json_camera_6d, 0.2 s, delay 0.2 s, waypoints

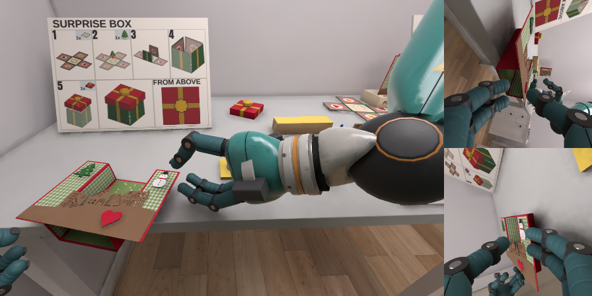R -54 37 276, -83 13 54, 37 85 37, 20, tips 0 -19 146, 12 18 146, -12 18 147. L -239 114 203, 67 -17 72, 19 -90 -38, 20, tips 0 19 146, 12 -18 146, -12 -18 147. Base. Head -24 34. Camera 257, 0 -83 -56
{"right": {"position": [-0.054, 0.037, 0.276], "rotation": [0.417, -0.505, 0.756, 0.369, 0.854, 0.367], "gripper": 0.020, "thumb": [0.000, -0.019, 0.146], "index": [0.012, 0.018, 0.146], "middle": [-0.012, 0.018, 0.147]}, "left": {"position": [-0.239, 0.114, 0.203], "rotation": [-0.717, -0.393, 0.576, 0.186, -0.904, -0.385], "gripper": 0.020, "thumb": [0.000, 0.019, 0.146], "index": [0.012, -0.018, 0.146], "middle": [-0.012, -0.018, 0.147]}, "base": [0.000, 0.000, 0.000], "head": [-0.419, 0.595]}

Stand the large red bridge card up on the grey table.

{"right": {"position": [-0.055, 0.059, 0.285], "rotation": [0.365, -0.517, 0.774, 0.250, 0.856, 0.453], "gripper": 0.019, "thumb": [0.000, -0.019, 0.145], "index": [0.012, 0.018, 0.146], "middle": [-0.012, 0.018, 0.147]}, "left": {"position": [-0.239, 0.115, 0.204], "rotation": [-0.717, -0.392, 0.576, 0.185, -0.904, -0.385], "gripper": 0.020, "thumb": [0.000, 0.019, 0.146], "index": [0.012, -0.018, 0.147], "middle": [-0.012, -0.018, 0.147]}, "base": [-0.001, 0.000, 0.000], "head": [-0.419, 0.595]}
